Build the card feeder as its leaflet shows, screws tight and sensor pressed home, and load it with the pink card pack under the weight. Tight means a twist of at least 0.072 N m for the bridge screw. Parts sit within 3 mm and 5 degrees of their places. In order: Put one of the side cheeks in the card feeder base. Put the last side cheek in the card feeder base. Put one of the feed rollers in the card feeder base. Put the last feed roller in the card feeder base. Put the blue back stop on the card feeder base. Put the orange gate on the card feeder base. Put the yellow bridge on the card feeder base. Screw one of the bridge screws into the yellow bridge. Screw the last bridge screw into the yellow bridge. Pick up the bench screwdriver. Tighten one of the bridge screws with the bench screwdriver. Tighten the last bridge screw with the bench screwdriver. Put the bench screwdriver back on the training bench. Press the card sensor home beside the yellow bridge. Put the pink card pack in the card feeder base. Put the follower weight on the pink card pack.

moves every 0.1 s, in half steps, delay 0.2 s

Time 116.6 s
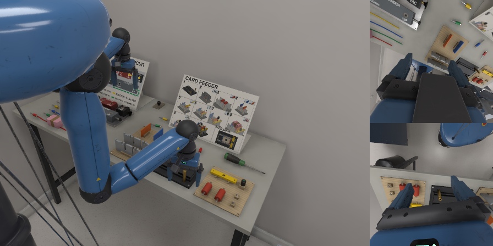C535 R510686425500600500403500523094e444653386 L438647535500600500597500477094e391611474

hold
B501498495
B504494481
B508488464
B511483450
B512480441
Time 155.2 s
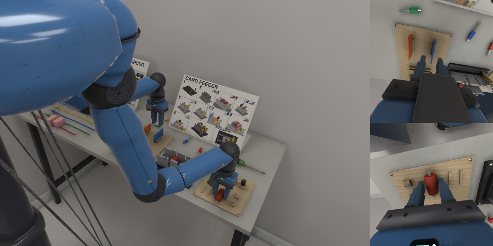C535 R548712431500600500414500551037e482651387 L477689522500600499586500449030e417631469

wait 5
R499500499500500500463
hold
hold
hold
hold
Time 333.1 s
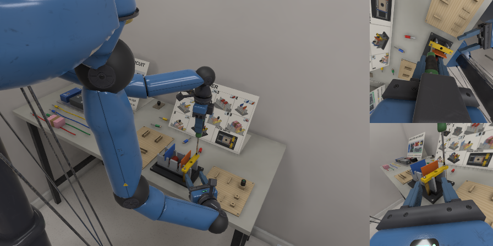C535 R519694441471508595596500530050e471644377 L524659472500600500452500412030e447600451

L499504499501608499500
L499504499501608499500
L499504499500606500500
L499504499500606500500
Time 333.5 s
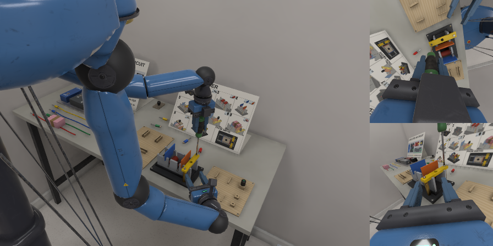C535 R519694441471508595596500530050e471644377 L524659471500600500404500474030e447600451

L499504499500606500500
L497504500500606500500
L497504500500604500500
L497504500500584500500
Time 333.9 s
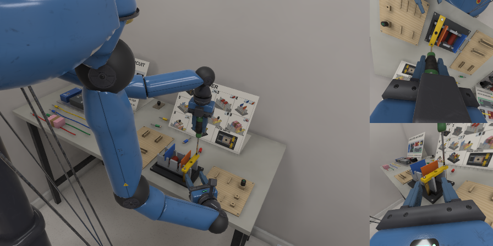C535 R519694441471508595596500530050e471644377 L524659471500600500414500550030e447601451

L497504500500560500500
L499504501500534500500
hold
hold
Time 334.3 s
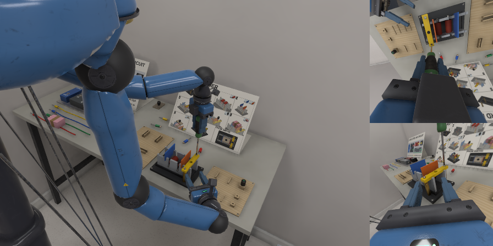C535 R519694441471508595596500530050e471644377 L523659471501600500445500584030e446601451

L500500500
L501496499
L500492497
L499492499500498500500
L499496499500478500500
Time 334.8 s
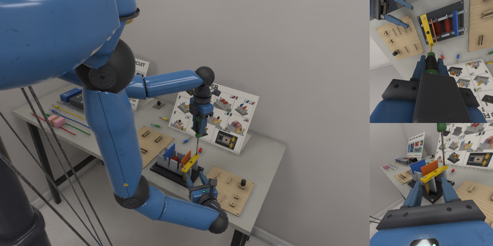C535 R520694441471508595596500530050e471644377 L524659471500600500446500584030e446601451

L500498500500454500500
L501498499500428500500
L501498499500406500500
L503498500500398500500
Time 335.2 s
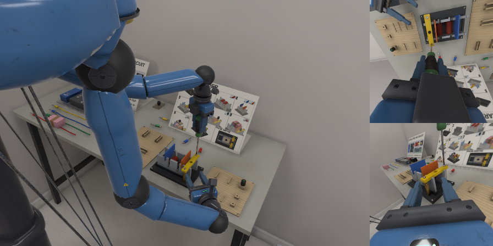C535 R519694441471508595596500530050e471644376 L524658471500600500427500568030e446601451

L501500501500396500500
L500500500500396500500
L500498500500396500500
L501498501500396500500
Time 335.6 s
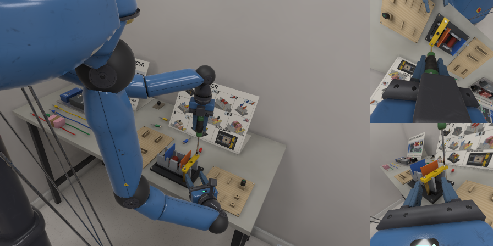C535 R519694441471508595596500530050e471644377 L524658471500600500400500498030e447600451

L500498503500396500500
L499498501500396500500
L499500501500394500500
L499500501500396500500
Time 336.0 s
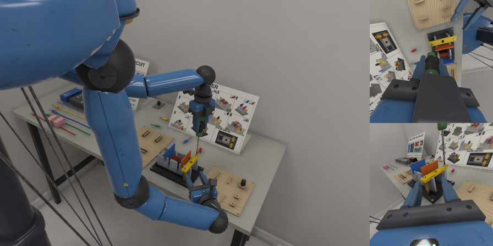C535 R519694441471508595596500530050e471644377 L525658472500600500431500427030e447600451

L499498501500396500500
L499498501500396500500
L499500501500396500500
L499498501500396500500
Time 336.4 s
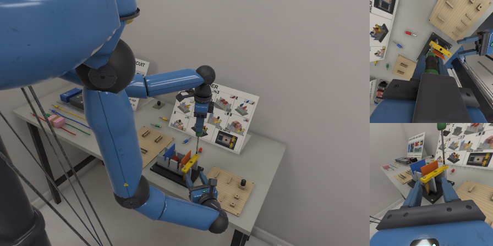C535 R519694441471508595596500530050e471644377 L524658472500600500504500400030e447600451

L500498500500394500500
L499498499499394499500
L497500500499396499500
L497500500500396500500
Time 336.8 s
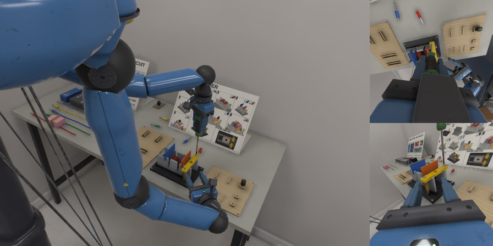C535 R519694441471508595596500530050e471644377 L524658473500600500575500433030e447600451

L499500499500396500500
L499498499500396500500
L497498497500400500500
L499498499500418500500
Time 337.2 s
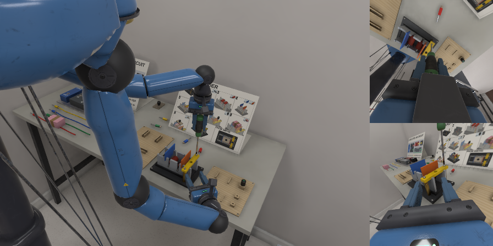C535 R519694441471508595596500530050e471644377 L524658472500600500600500506030e447601451

L499500499500440500500
L499502499500468500500
L499506499500490500500
L500508500
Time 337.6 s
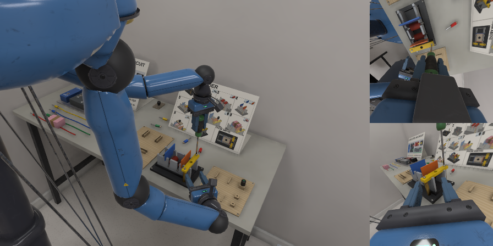C535 R519694441471508595596500530050e471644377 L523658472500600500582500558030e446601451

L500508500500504500500
L499504501500522500500
L499506501500546500500
L500506500500574500500
